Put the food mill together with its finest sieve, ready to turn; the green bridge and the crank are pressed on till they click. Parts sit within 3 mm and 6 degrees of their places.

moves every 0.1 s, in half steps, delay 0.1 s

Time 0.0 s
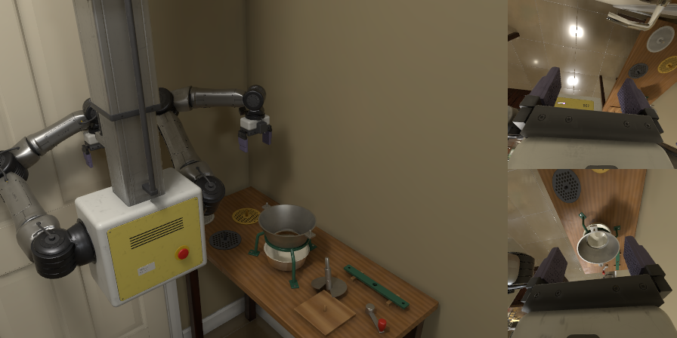C527 R499668616500600500579500561094e418630623 L370670594500600500579500561094e307657553

hold
Le497478489
Le495444470
Le498424459
Le503420456
Le510420457
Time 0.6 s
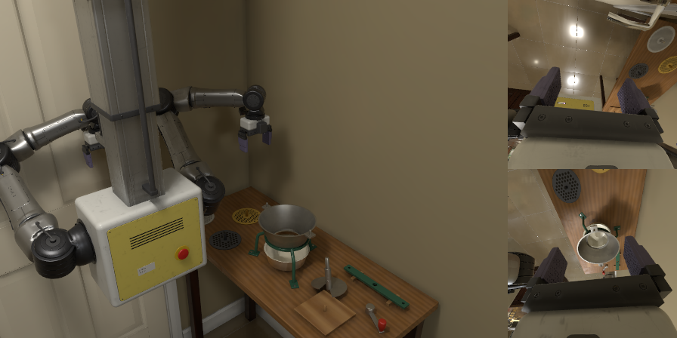C527 R499668616500600500579500561094e418631623 L370670594500600500579500561094e307647548

Le516422457
Le523424458
Le530428460
Le537430461
Le544432462
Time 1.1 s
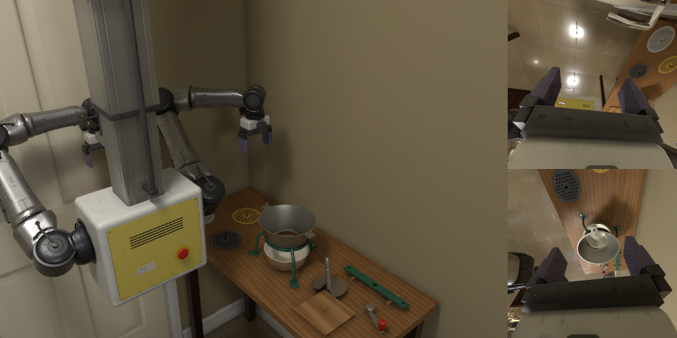C527 R499668616500600500579500561094e418630623 L370670594500600500579500561094e312626537

Le549436463
Le553440468
Le557444469
Le560450472
Le542470482
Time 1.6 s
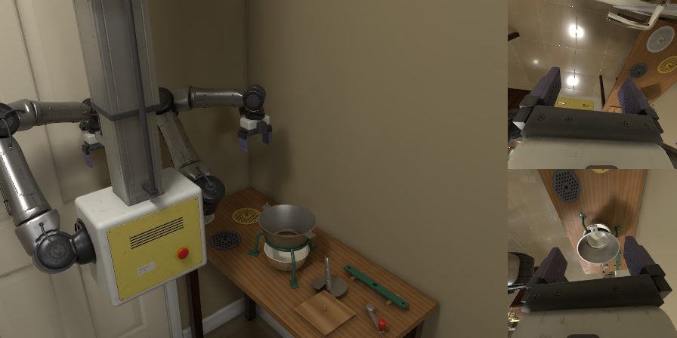C527 R499668616500600500579500561094e418630623 L370670594500600500579500561094e325609527

hold
hold
hold
R500496500 L500496500
R500488500e500488500 L500488500e500488500
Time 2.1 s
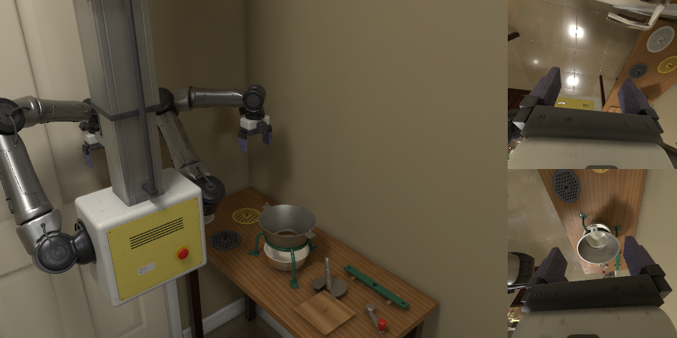C527 R499668616500600500579500561094e418630623 L370670594500600500579500561094e330606525

R500478500e500476500 L500478500e500476500
R500468500e500466500 L500468500e501466501
R500460500e500462500 L500460500e500462500
R500450500e501456499 L500450500e501458499
R500452500e501456499 L500450500e501458499
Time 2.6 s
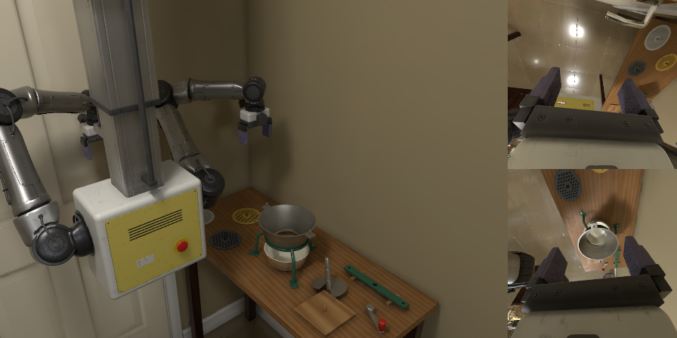C527 R499659616500600500579500561094e418624623 L370661594500600500579500561094e331599525

R500458500e500458500 L500458500e500460500
R500460500e500460500 L500462500e499460501
R500460500e500460500 L500460500e500460500
R500458500e500460500 L500458500e500460500
R500460500e500460500 L500460500e500460500
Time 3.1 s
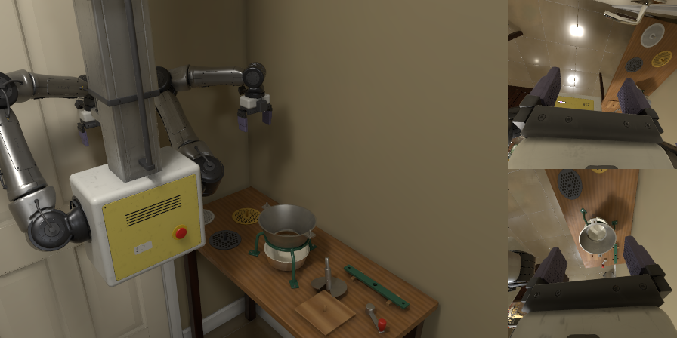C527 R499647616500600500579500561094e418612623 L370649594500600500579500561094e331588524

R500460500e500460500 L500460500e500460500
R500462500e500460500 L500462500e500460500
R500460500e500460500 L500460500e500460500
R500458500e500460500 L500460500e500460500
R500462500e500462500 L500462500e500460500
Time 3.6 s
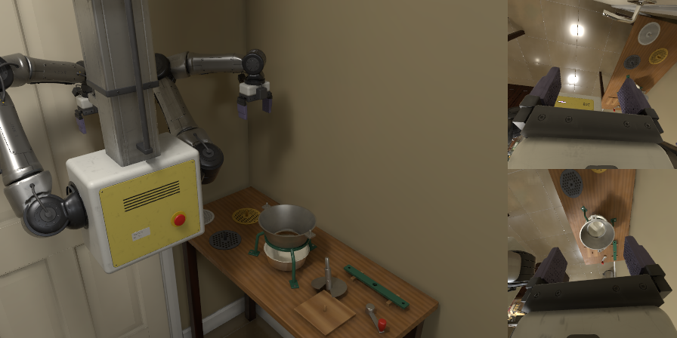C527 R499636616500600500579500561094e418601623 L370638594500600500579500561094e331577524

R500464500e500462500 L500462500e500460500
R500460500e500460500 L500460500e500460500
R500458500e500460500 L500460500e500460500
R500462500e500460500 L500462500e500460500
R500464500e500462500 L500462500e500460500
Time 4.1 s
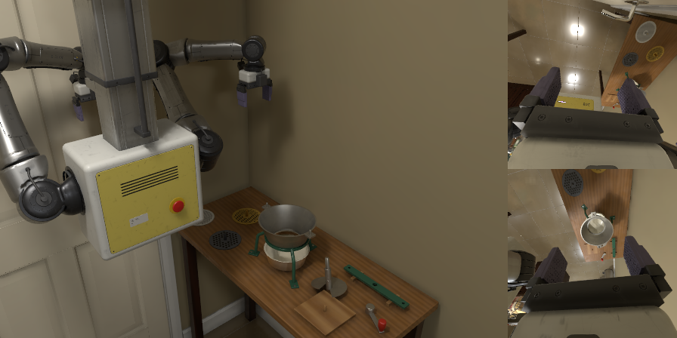C527 R499625616500600500579500561094e418590623 L370627594500600500579500561094e331566524

R499464501e499462501 L500462500e499460501
R500468500e500462503 L500468500e500460503
R500478500e500470503 L500480500e500468503
R500490500 L500492500
hold
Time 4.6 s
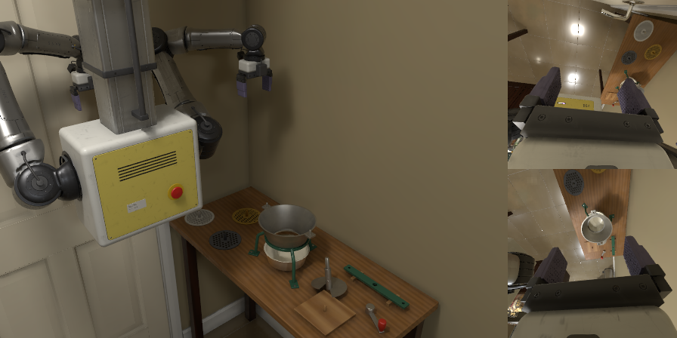C527 R499617616500600500579500561094e418580623 L370620594500600500579500561094e331555525

hold
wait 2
L500498500
R501498499
R504498493500502500500
R510494484499504499500e512502508
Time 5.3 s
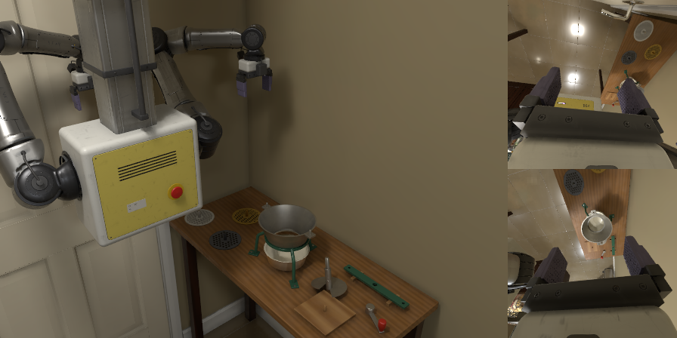C527 R499617616500600500579500561094e418580623 L370620594500600500579500561094e331555525

R515492473497506497500e517504514
R518488464496506496500e523506516
R520486456494508497500e527506521
R521482446493512496500e534506522
R520478436493514496500e539508526
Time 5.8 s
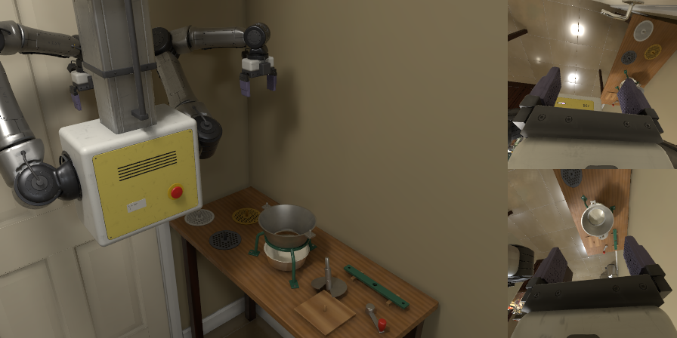C527 R503615608502600497582500557094e423581627 L369619594500600500579500561094e331555525

R514476428490516496500e545512529
R508476422490518496500e549514530
R501474418490518496500e554516530
R489470415487520496500e560520530
R478468416487522496500e564524531
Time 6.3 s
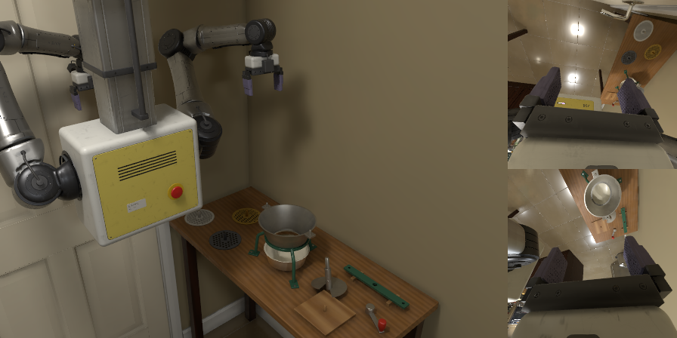C527 R506608588505599489590500543094e436583634 L370620594500600500579500561094e331555525

R467468419487524496500e569526529
R454470423487524496500e574528526
R442472434487526496500e576530525
R432474444487528496500e577530521
R424474455487530496500e575528514
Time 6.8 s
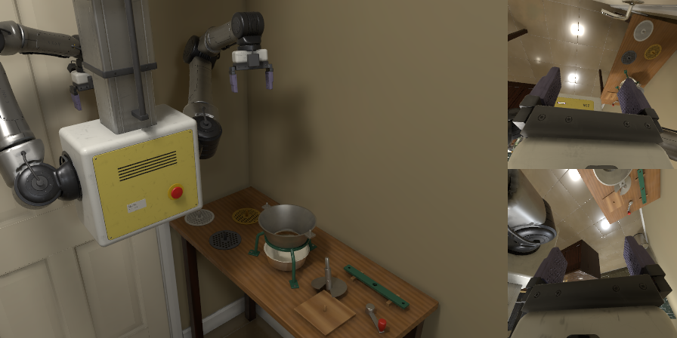C527 R495600567506597477597500522094e454590641 L370619594500600500579500561094e331555525

R416476467489532495500e571526510
R412478480487534493500e565526507
R409482491487536493500e560524504
R410490505490538493500e561522500
R411498515490538493500e561522497
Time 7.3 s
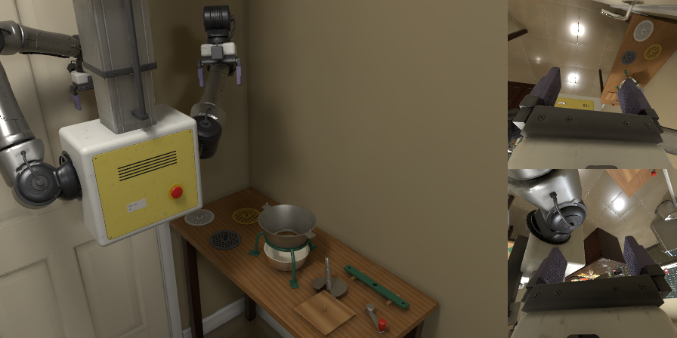C527 R472594559503594465599494492094e472597643 L370619594500600500579500561094e331555525

R414504526490536493500e559524496
R422512536493534493500e555524494
R429520543494532492500e554524493
R438526548494530492500e552524492
R446530551496528493500e548522490
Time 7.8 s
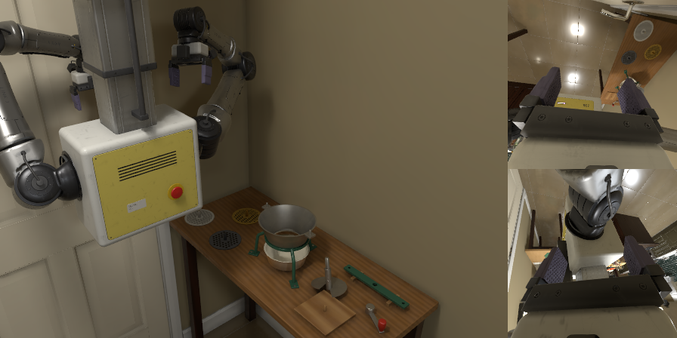C527 R450596567499590457591483462094e487603642 L370619594500600500579500561094e331555525

R453534552497526492500e544522492
R462538552497526492500e541522489
R473538549497522492500e541522489
R480538544497518492500e535518489
R484536540498516493500e529516489
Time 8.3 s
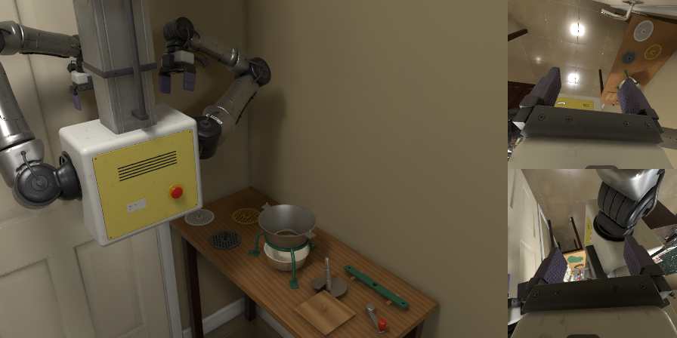C527 R439605581496588454578474443094e498609639 L370619594500600500579500561094e331555525

R487532534498514493500e527516492
R492528528498512496500e520512491
R495522523498510496500e517510494
R498518517498506496500e513508495
R499512510500504497500
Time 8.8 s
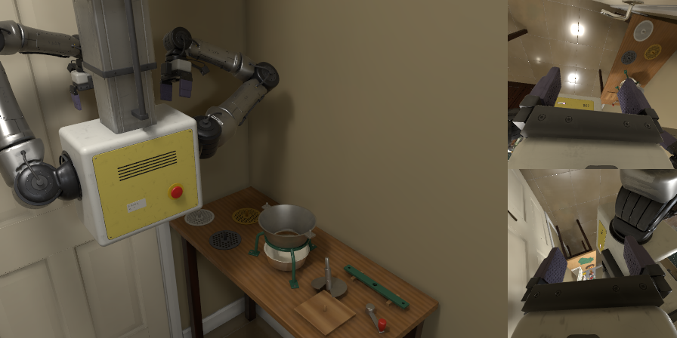C527 R436614590496587452568467435094e505613637 L370619594500600500579500561094e331555525

R499506504
hold
hold
hold
R502514507500500500460
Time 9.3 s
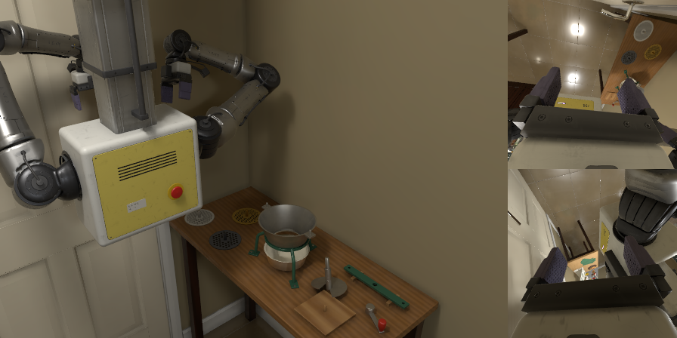C527 R435615591496588452567467433094e506614637 L370619594500600500579500561094e331555525

R502534516500500500460
R502558527503498500460
R502578535506496500500
R501592542508496500500
R501600545513494501460
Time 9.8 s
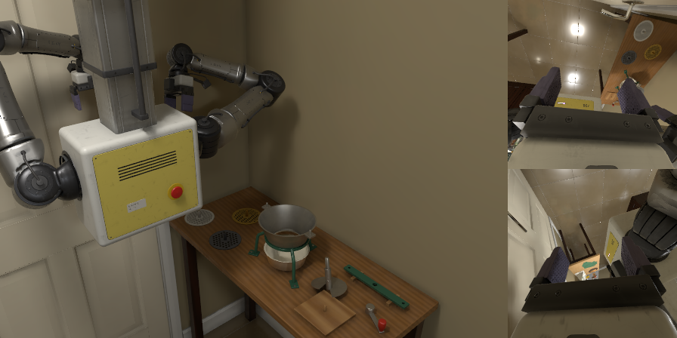C527 R436630598497589454568468434082e510620635 L370619594500600500579500561094e331555525

R503602547514494502465
R504602548514494502500
R504602548513494501500
R501602548514492500500
R501602548516492501500
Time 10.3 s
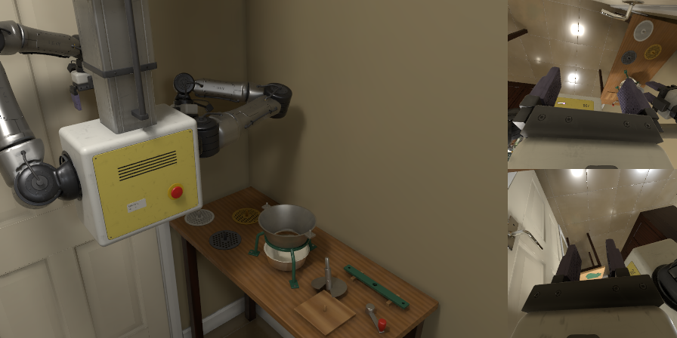C527 R437658611499593464572476435043e517630631 L370619594500600500579500561094e331555525

R501602548514494502500e511516494
R501602548514494502500e506512497
R501602548516494501500
R501602548516494501500
R501602548514494502500
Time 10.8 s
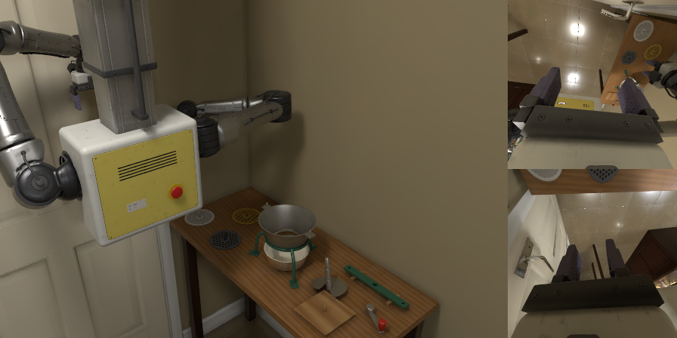C527 R437686623500597476577484438043e519635629 L370619594500600500579500561094e331555525

R501604548513494501500
R501604548513494501500
R500602550514492502500
R500602550514492502500
R500602547514494502500
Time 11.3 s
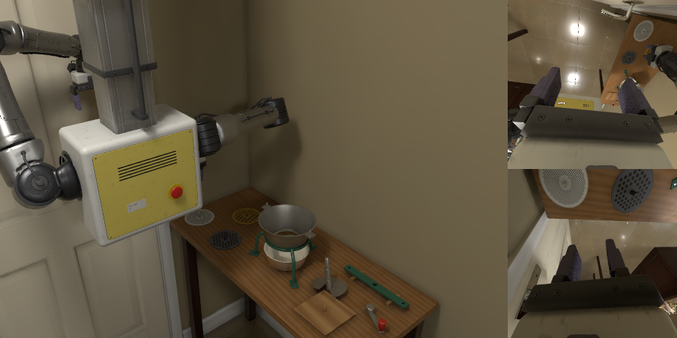C527 R438715636500599487581492442043e515642632 L370619594500600500579500561094e331555525

R500604547514494502500e468530516
R501604545513494501500e464530518
R498600545513494501500
R497590538510498501500
R499578530
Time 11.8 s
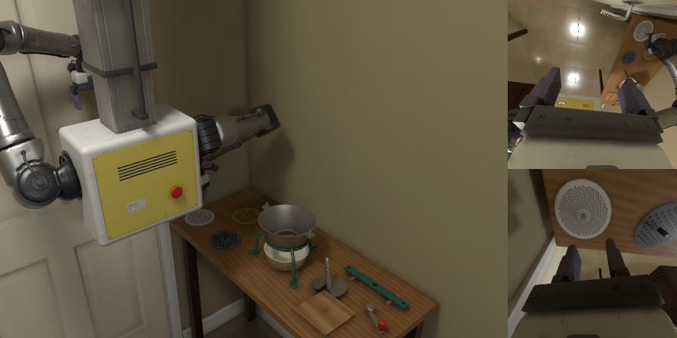C527 R439743648500600498584499446043e507650636 L370619594500600500579500561094e331555525

R499558521504500501500
R497540511
R499522504
R499510501
R500502500500500500500
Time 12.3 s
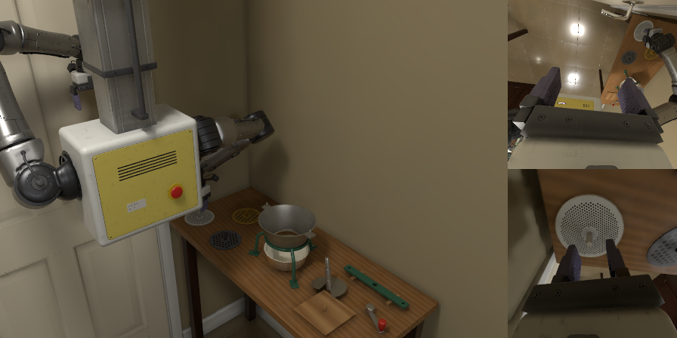C527 R439755652500600500584500446043e501657637 L370619594500600500579500561094e331555525

R500500500
hold
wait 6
R497508503
R496518504
R496528504
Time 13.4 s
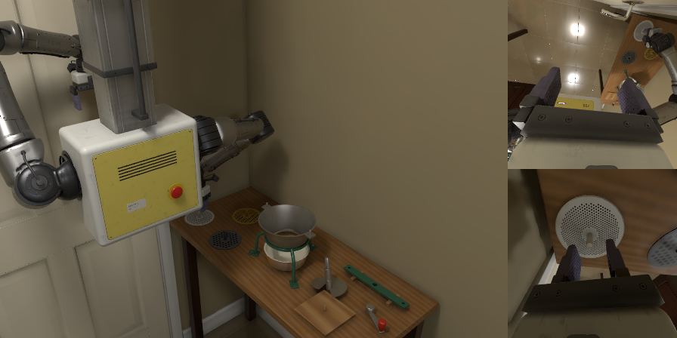C527 R439756652500600500584500446043e501658637 L370619594500600500579500561094e331555525

R497532503500500500482
R499526501
R500518500
R500510500
hold
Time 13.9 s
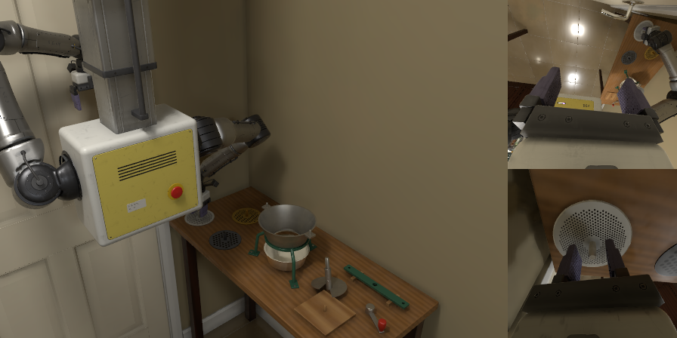C527 R438763653500600500584500446037e497662638 L370619594500600500579500561094e331555525

hold
R501500501500500500476
hold
hold
hold
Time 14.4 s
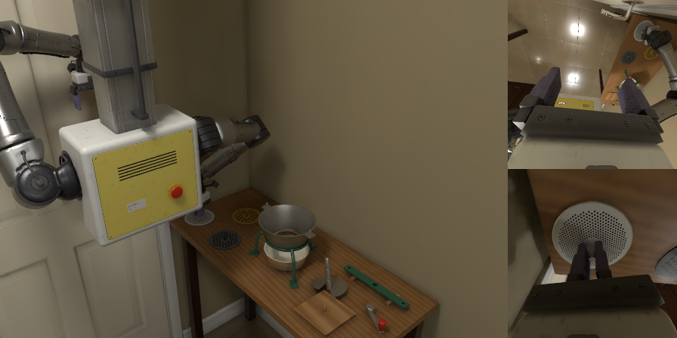C527 R438763653500600500584500446012e497662638 L370619594500600500579500561094e331555525

hold
hold
R500482500
R499460499
R497434497
R496418493
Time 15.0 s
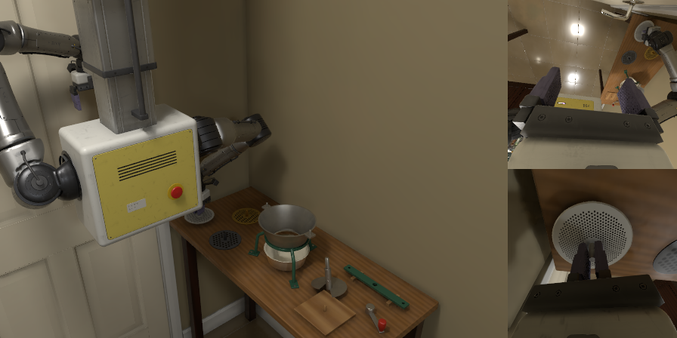C527 R438759653500600500584500446011e499660638 L370619594500600500579500561094e331555525

R493426490
R493448490e513472501
R494472494
hold
hold
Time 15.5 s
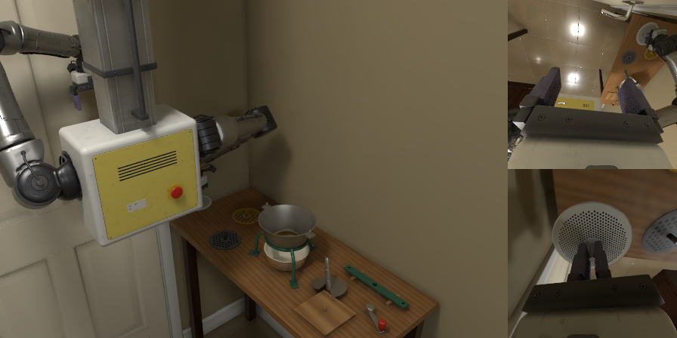C527 R437743651500600500584500446011e504652637 L369619594500600500579500561094e331555525

hold
R497484497
R496464496500502500500
R494438492500506500500
R491420489500510500500
